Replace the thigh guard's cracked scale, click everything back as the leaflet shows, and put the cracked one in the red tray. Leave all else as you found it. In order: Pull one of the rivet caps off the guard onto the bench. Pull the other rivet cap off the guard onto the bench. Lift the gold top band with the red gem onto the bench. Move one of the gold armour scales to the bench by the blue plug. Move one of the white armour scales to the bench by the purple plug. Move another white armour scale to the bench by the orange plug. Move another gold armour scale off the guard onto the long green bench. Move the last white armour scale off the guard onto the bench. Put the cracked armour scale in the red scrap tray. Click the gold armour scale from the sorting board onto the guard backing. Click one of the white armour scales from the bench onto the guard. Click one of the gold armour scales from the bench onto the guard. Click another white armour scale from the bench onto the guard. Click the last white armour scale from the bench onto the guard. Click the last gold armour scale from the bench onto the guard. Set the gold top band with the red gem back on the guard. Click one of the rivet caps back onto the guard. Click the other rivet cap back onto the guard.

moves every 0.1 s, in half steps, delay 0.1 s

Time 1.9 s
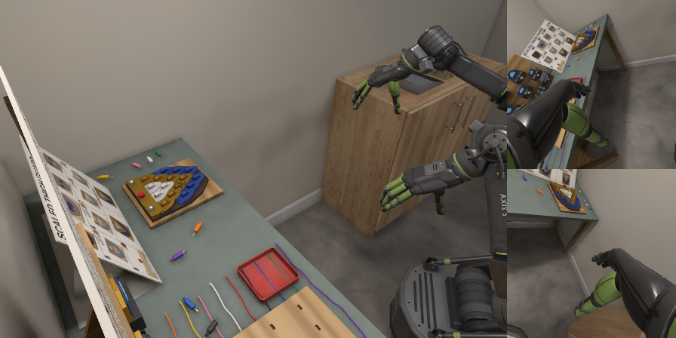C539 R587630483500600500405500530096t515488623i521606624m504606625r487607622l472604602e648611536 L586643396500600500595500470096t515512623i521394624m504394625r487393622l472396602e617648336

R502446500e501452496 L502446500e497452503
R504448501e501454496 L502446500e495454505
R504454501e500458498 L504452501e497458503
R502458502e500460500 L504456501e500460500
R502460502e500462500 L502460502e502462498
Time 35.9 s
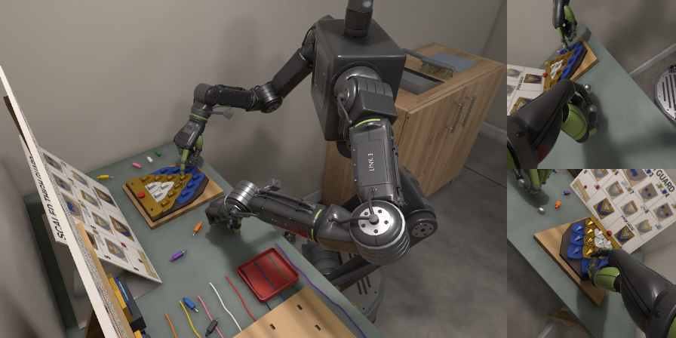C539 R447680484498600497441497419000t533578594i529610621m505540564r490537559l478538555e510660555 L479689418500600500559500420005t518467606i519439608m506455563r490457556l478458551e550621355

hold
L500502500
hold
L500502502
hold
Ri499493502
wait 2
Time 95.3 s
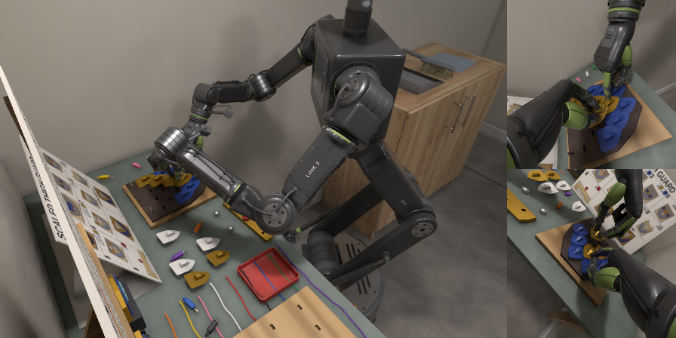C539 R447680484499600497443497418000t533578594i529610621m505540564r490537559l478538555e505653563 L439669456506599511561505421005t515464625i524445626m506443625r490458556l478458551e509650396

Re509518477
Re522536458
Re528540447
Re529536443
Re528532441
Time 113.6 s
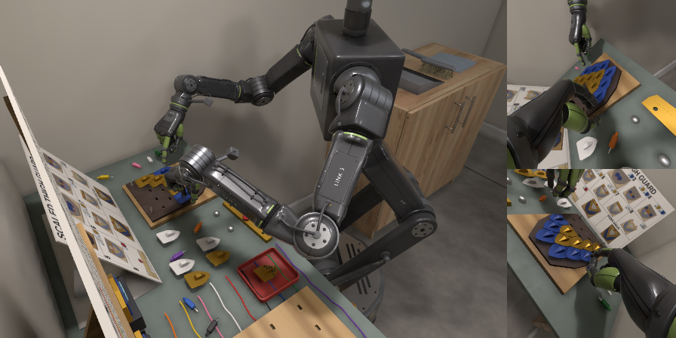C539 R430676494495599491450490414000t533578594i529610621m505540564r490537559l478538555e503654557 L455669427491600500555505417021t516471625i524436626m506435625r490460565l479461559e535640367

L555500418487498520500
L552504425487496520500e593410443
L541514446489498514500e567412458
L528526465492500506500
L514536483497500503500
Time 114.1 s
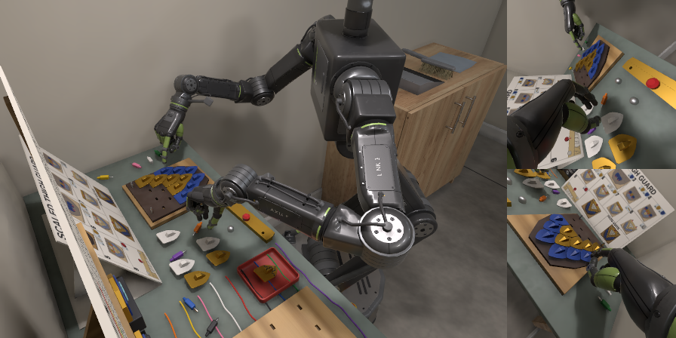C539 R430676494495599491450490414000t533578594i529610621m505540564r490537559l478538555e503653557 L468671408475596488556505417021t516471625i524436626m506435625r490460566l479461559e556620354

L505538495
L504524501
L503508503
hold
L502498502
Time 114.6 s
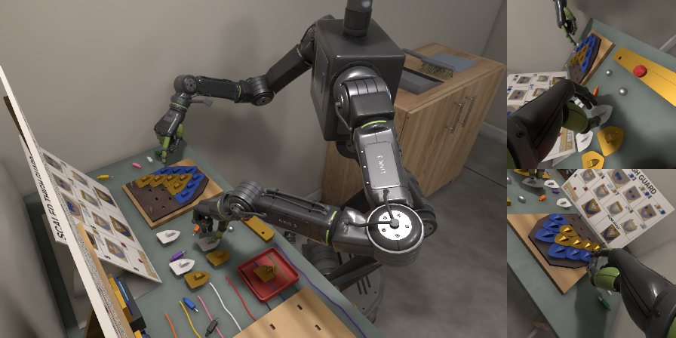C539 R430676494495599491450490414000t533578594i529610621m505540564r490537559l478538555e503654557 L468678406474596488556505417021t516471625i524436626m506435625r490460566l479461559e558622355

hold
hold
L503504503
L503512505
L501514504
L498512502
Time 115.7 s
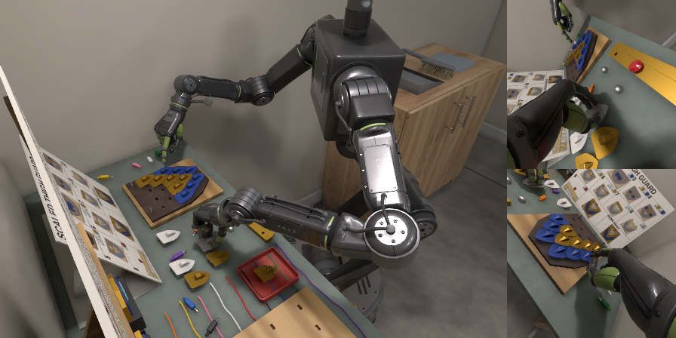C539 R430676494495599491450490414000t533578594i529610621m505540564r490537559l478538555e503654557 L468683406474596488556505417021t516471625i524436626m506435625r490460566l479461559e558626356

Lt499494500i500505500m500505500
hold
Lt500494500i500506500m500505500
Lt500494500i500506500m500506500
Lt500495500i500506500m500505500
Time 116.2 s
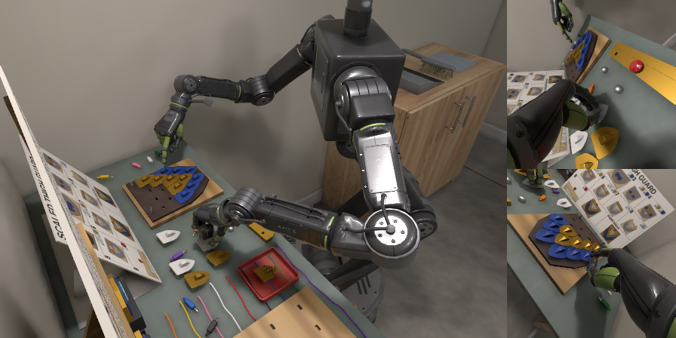C539 R430676494495599491450490414000t533578594i529610621m505540564r490537559l478538555e503654557 L468683406474596488556505417009t515465625i524442626m506441626r490460566l479461559e558626356

Lt500499500i500506500m500501500
Lt500495498i499502499m500502499
Lt501490496i499503498m499504497r500499498l500499499
Lt502485495i498505497m499506497r500500497l501500497
Lm499506497
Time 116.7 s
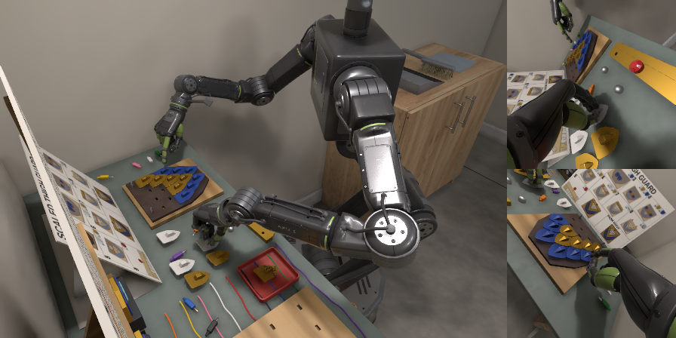C539 R430676494495599491450490414000t533578594i529610621m505540564r490537559l478538555e503654557 L468683406474596488556505417006t515464624i524444626m506442625r490460565l479461558e558626356

Lr500500497l501500497
Li499507498r500500497l500500497
hold
Lr500500497l500500498
Ll500499498
hold
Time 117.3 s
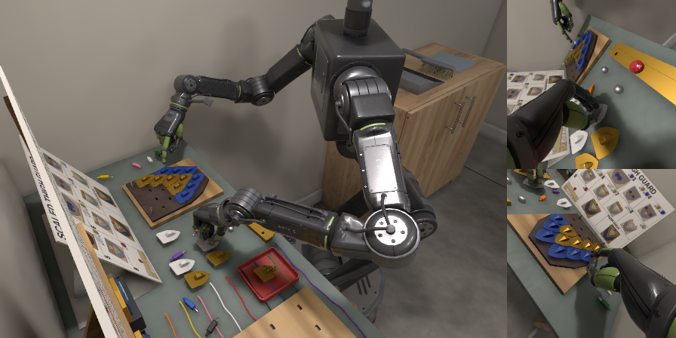C539 R430676494495599491450490414000t533578594i529610621m505540564r490537559l478538555e503654557 L468683406474596488556505417005t515463624i524444626m506442625r490460560l479461554e558626356

L503494503t501487496r500499498l500499498
L503488503
L503472503
L501454504i498507497r500499498l500499499
L496438507
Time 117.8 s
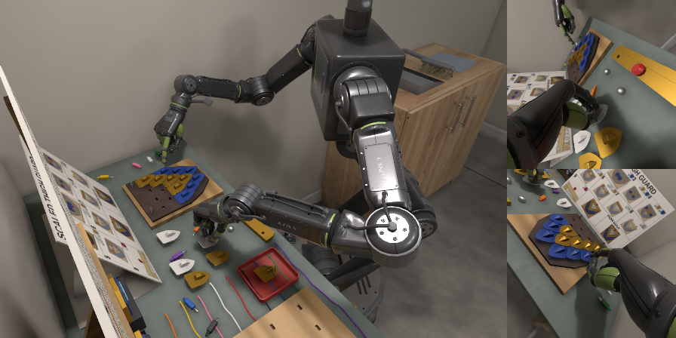C539 R430676494495599491450490414000t533578594i529610621m505540564r490537559l478538555e503654557 L468677406474596488556505417005t515463625i524444626m506442625r490459557l478459552e557622355

L491434514500500498500
L474452535504500493500r500498499e458558523
L457476556507498487500e428600547
L441490571509498486500
L434496575509500488500
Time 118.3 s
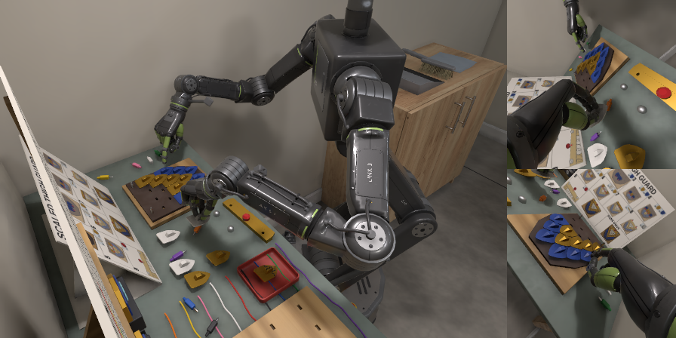C539 R430676494495599491450490414000t533578594i529610621m505540564r490537559l478538555e503653557 L459668417482598492557504418005t515463624i523444625m506442625r490457556l478459551e542636362

L435496578509500488500
L438496576509500488500
L440496577509500488500
L440496577509498488500
L439498579509498488500
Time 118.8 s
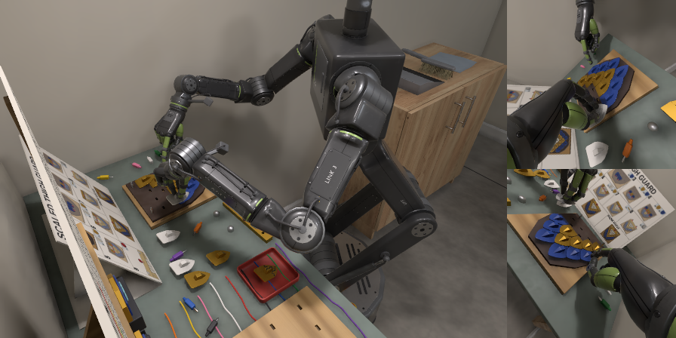C539 R430676494495599491450490414000t533578594i529610621m505540564r490537559l478538555e503654557 L440668440496600502558504419005t515463624i523444625m506442625r490457556l478459551e517644381

L439498579509500488500
L446502568508500492500
L460510552506498493500
L478522534
L493530515502500500500
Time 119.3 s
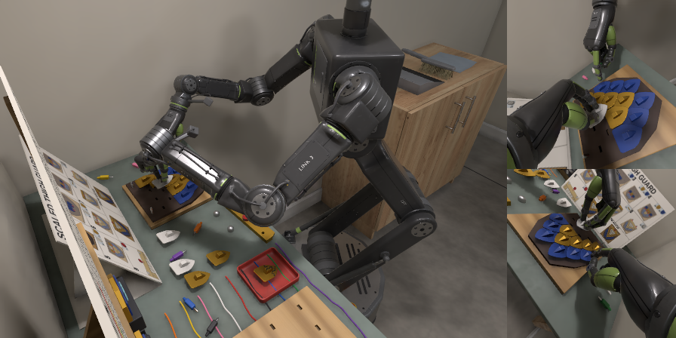C539 R430676494495599491450490414000t533578594i529610621m505540564r490537559l478538555e503654557 L429670455504600507559503419005t515463624i523444625m506442625r490457556l478459551e503643397

L500524502
L502510500
hold
hold
L502498500
hold
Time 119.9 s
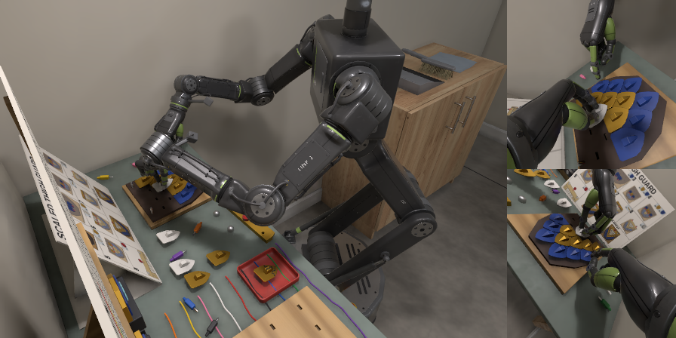C539 R430676494495599491450490414000t533578594i529610621m505540564r490537559l478538555e503654557 L429674455504600507558504419005t515463624i523444625m506442625r490457556l478459551e503645398

hold
L504498499506502499500
L505500497513504497500
L503504497
L502504500
L503506503
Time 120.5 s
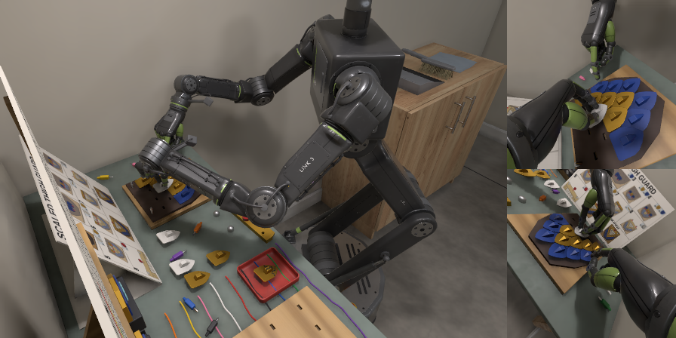C539 R430676494495599491450490414000t533578594i529610621m505540564r490537559l478538555e503654557 L429675455505599513557508418005t515463624i523444625m506442625r490457556l478459551e504646398

L502506500
L502508500
L502508500
L502508500
L502506502
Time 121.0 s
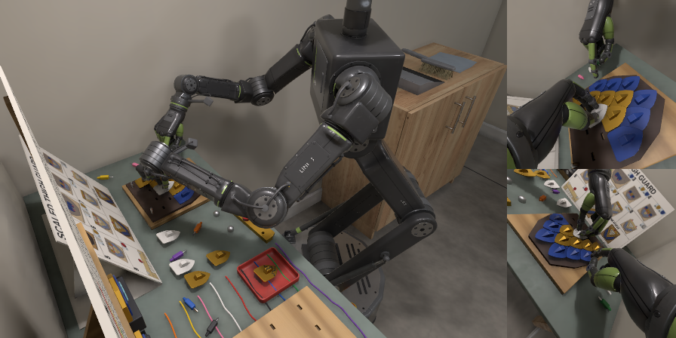C539 R430676494495599491450490414000t533578594i529610621m505540564r490537559l478538555e503654557 L429677455505599513557508418005t515463624i523444625m506442625r490457556l478459551e505646398

L502504500
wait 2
Lt500494498i499504499m500503499
L502500500t499500500i500501500m500501500
Lt500502500i500498500m500498500
L502494500t500504500i500496500m500496500
L502478498t500508500i500492500m500492500r500501502l500501501
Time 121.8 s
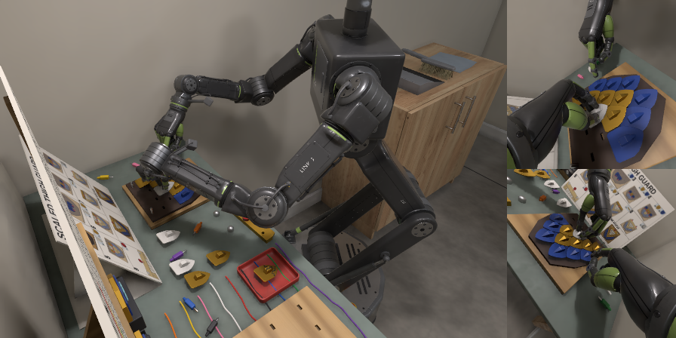C539 R430676494495599491450490414000t533578594i529610621m505540564r490537559l478538555e503654557 L429678455505599513557508418009t514465625i524442626m506440626r490457556l478459551e505646398

L505460495i500493500r500503503l501503503
L522456474497500505500t501504500i500496500m500497500r500502506l501502505
L544464450494498509500r500501504
L558480435492496508500r500500503
L561492428492496510500r500500502l500499503
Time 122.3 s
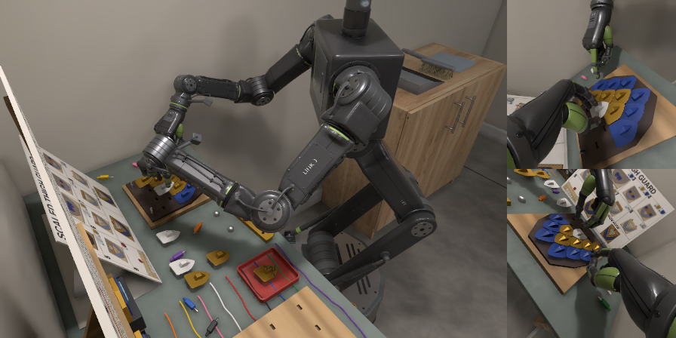C539 R430676494495599491450490414000t533578594i529610621m505540564r490537559l478538555e503654557 L435669448500600510558508419021t515471625i524435626m506435626r490459561l479461556e512645387

L562498426490496510500
L562496426490496510500r500500502l500500503
L562496426490496510500r500500502
L564498426490496510500
L566500427490496510500r500500502
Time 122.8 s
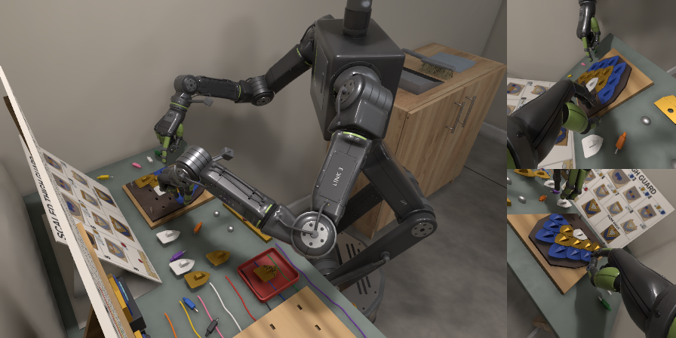C539 R430676494495599491450490414000t533578594i529610621m505540564r490537559l478538555e503654557 L451669426490599500560506421021t515471625i524435626m506435626r490460564l479461559e534641369

L567500429490496510500
L561500438492498510500
L553498444492498508500
L546498449492496506500e562410461
L538502457493498505500e549422472
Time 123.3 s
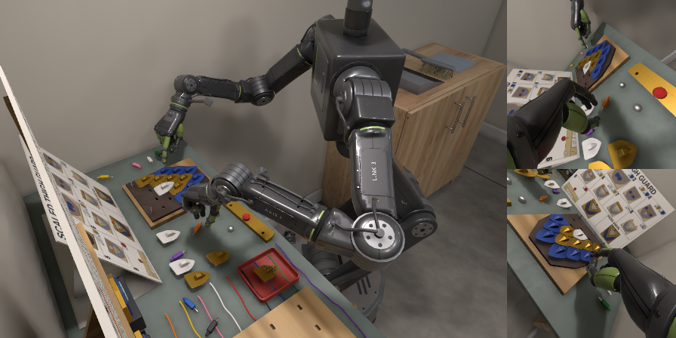C539 R430676494495599491450490414000t533578594i529610621m505540564r490537559l478538555e503653557 L468669406480597491563506422021t515471625i524436626m506435626r490460566l479461559e556622355

L533504464495500505500e549474493
L530506466494498507500e559532511
L530514466495496505500e557550521
L525526469495498503500
L517534479
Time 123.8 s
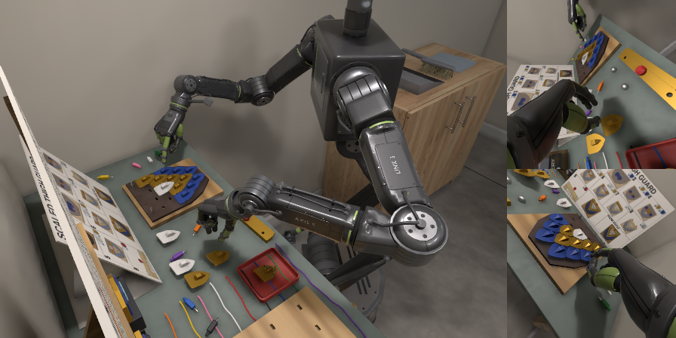C539 R430676494495599491450490414000t533578594i529610621m505540564r490537559l478538555e503653557 L475672398475596487564506423021t515471625i524435626m506435626r490460566l479461559e571626357

L508536492
L502526500
L503510505
L503500503
hold
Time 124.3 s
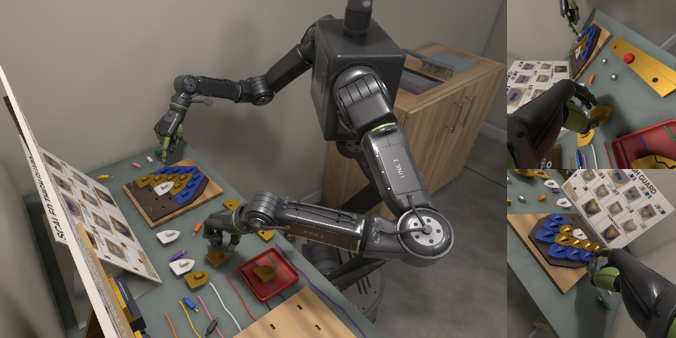C539 R430676494495599491450490414000t533578594i529610621m505540564r490537559l478538555e503653557 L476679396475596486563505423021t515471625i524435626m506435626r490460566l479461559e572627358

hold
L502500502
L502506500
L500512498
L498514498
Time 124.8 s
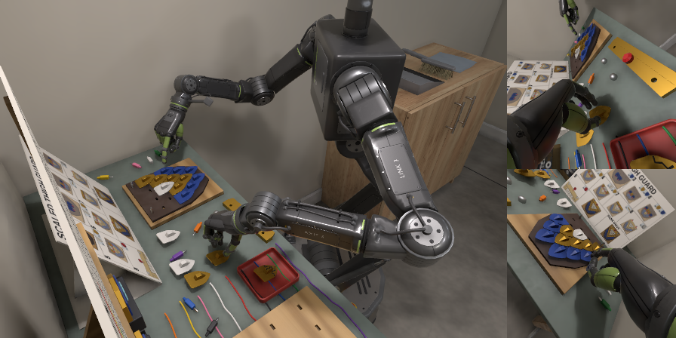C539 R430676494495599491450490414000t533578594i529610621m505540564r490537559l478538555e503653557 L476680395475596486563505423021t515471625i524435626m506435626r490460566l479461559e572628358

L498510500
L500504500
hold
L502498502
Lt500494500i500506500m500506500
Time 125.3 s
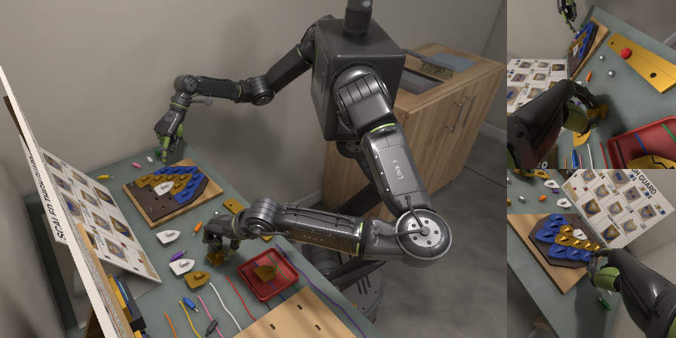C539 R430676494495599491450490414000t533578594i529610621m505540564r490537559l478538555e503653557 L476682395475596486563505423021t515471625i524436626m506435626r490460566l479461559e572628358

hold
Li500506500m500506500
Lt500495500i500507500m500506500
Lt500495500i500506500m501506500
Lt500497500i500507500m500501500
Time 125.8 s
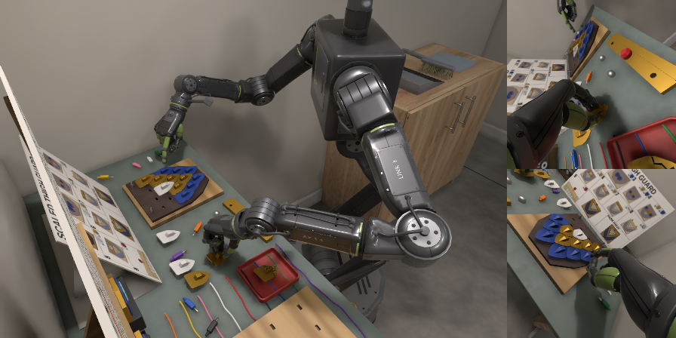C539 R430676494495599491450490414000t533578594i529610621m505540564r490537559l478538555e503653557 L476682395475596486563505423007t515465625i524444626m506443626r490460566l479461559e572628358

Lt500495498i499502498m500502498
Lt501490496i499504497m499504497r500500498l500500498
Lt501486495i498505497m500507497r500500497l501500497
Lt501492497m500504498
Lt500497499i500502500r500500497l501499497
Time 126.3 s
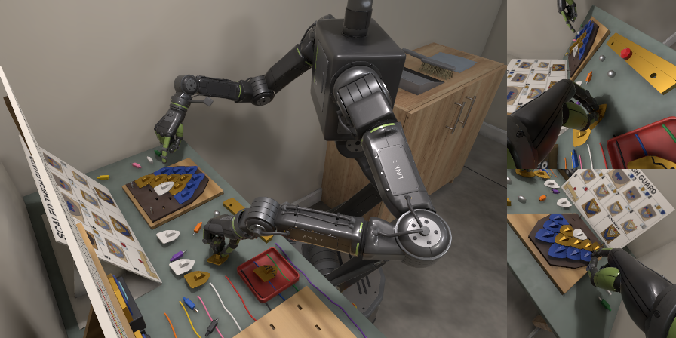C539 R430676494495599491450490414000t533578594i529610621m505540564r490537559l478538555e503653557 L476682395475596486563505423000t516460623i523447625m506444625r491460563l479461557e572628358

Lt500497499i500503499r499500497
Lt500496499m500504498l500500498
Lt500494498m500505498r500500497l500500498
Lt500493498i499503499l500500498
Lt500494498m500504498
L502500500t500498500i500501500m500501500r500500501l500500501
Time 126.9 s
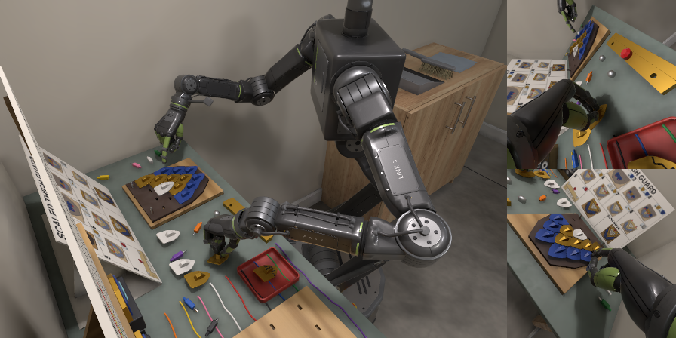C539 R430676494495599491450490414000t533578594i529610621m505540564r490537559l478538555e503653557 L476682395475596486563505423000t516460623i524448625m507445625r490460559l479460553e572628358

L502502500t500502500i500499500m500499500
L502500500t500504500i500497500m500497500
L503498503t500506500i500494500m500494500
L503490505t500513501i500487500m500488500r500500502l500500502
L505482507t499511501i500490500m500493500r499500503l501501503
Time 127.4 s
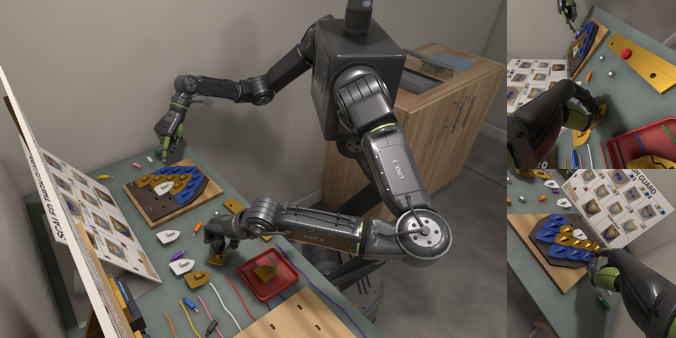C539 R430676494495599491450490414000t533578594i529610621m505540564r490537559l478538555e503653557 L476682395475596486564505423008t516465623i524444625m507440625r490460560l478460555e572628358

L506480508t499505500m500497500r500500504l500501504
L507482506t500499500
L505486503r500500502l500500502
Lr500500502
L502496502
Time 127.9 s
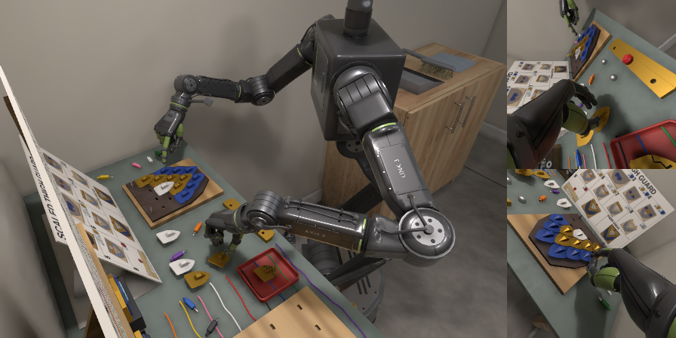C539 R430676494495599491450490414000t533578594i529610621m505540564r490537559l478538555e503653557 L477678396475596486563505423020t515471624i523435625m507435625r490460565l479461559e573628358

hold
hold
hold
L502496502500494500500
L502496502500486500500
L502498502500482500500
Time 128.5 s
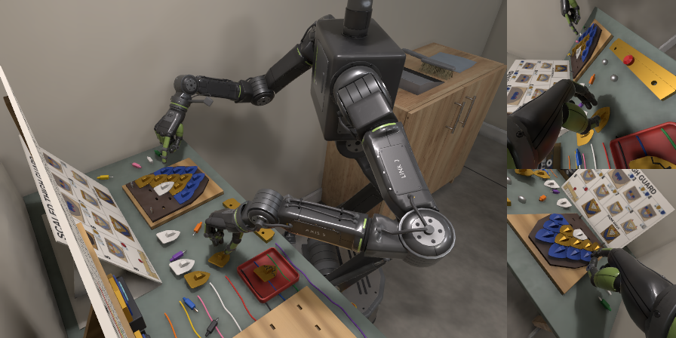C539 R430676494495599491450490414000t533578594i529610621m505540564r490537559l478538555e503653557 L477678396476596485567505426020t515471624i523435625m507435625r490460566l479461559e573628359

L502498502498480500500
L502496502498480500500
L500496502500480500500
L500496502500480500500
L502496500500478500500
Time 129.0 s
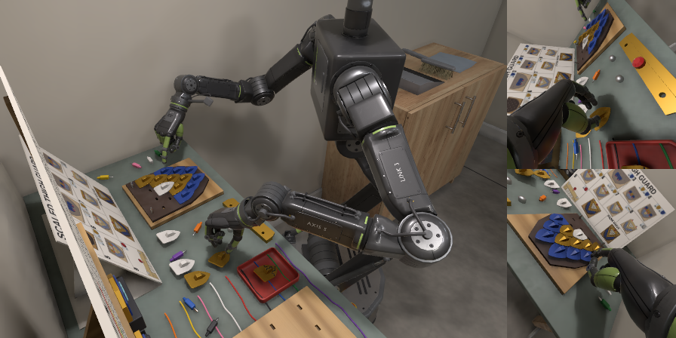C539 R430676494495599491450490414000t533578594i529610621m505540564r490537559l478538555e503653557 L477678396480596480580504440020t515471624i523435625m507435625r490460566l479461559e574634361

L502496500500482502500
L502498502500486502500
L502500502500492500500
hold
hold
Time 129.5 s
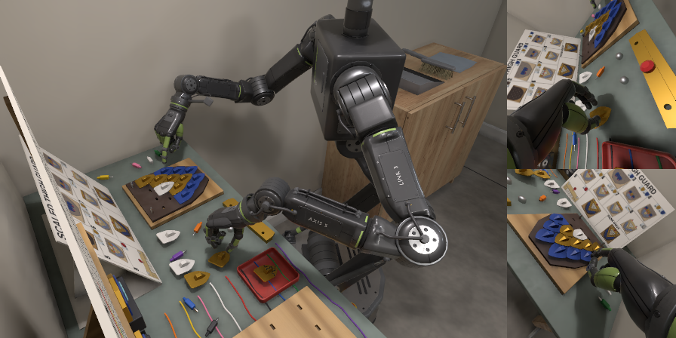C539 R430676494495599491450490414000t533578594i529610621m505540564r490537559l478538555e503653557 L477678396482596478586505449020t515471624i523435625m507435625r490460566l479461559e574638363

L502498502
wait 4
L498508498498496500500
L495516495498494500500
L497518493
L499512494
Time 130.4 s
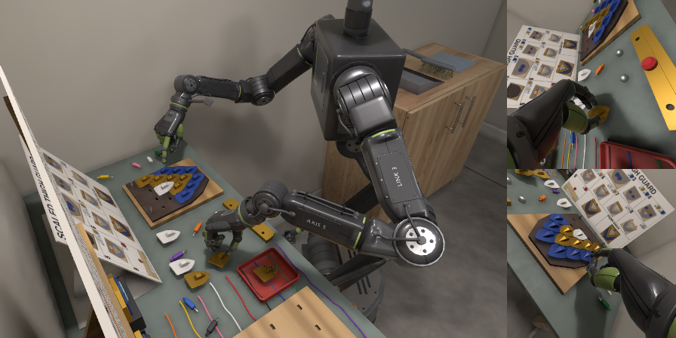C539 R430676494495599491450490414000t533578594i529610621m505540564r490537559l478538555e503653557 L476681394483596477587504452020t515471624i523435625m507435625r490460566l479461559e574639364

L502506498
hold
hold
Lt500496500i500503500m500504500
hold
Lm500504500
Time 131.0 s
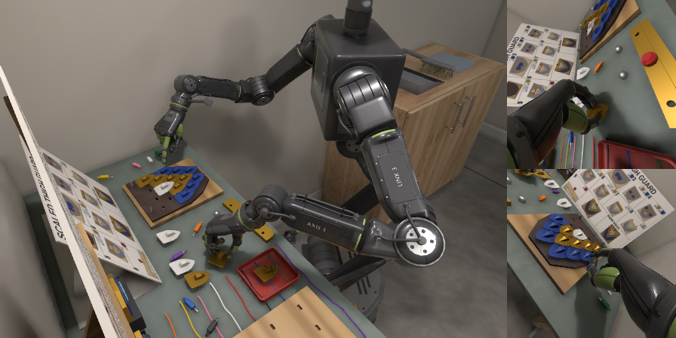C539 R430676494495599491450490414000t533578594i529610621m505540564r490537559l478538555e503653557 L476682394483596477587504452017t515469624i524437625m507437625r490460566l479461559e574639365

Lt500497500i500503500m500504500
Lt499497500i500503500m500504500
Lm500504500
Lt500497500i500503500m500505500
Lt500501500i500503500m500499500
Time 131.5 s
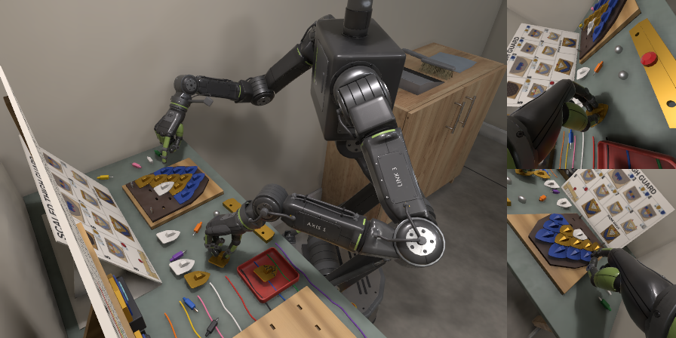C539 R430676494495599491450490414000t533578594i529610621m505540564r490537559l478538555e503653557 L476682394483596477587504452009t515465624i523441625m507442625r490460566l479461559e574639365

Li500503501
Li500504501
Li500505500
Lt500499500i500502499m500501500
Lt501494499i499502499m500503499r500500499
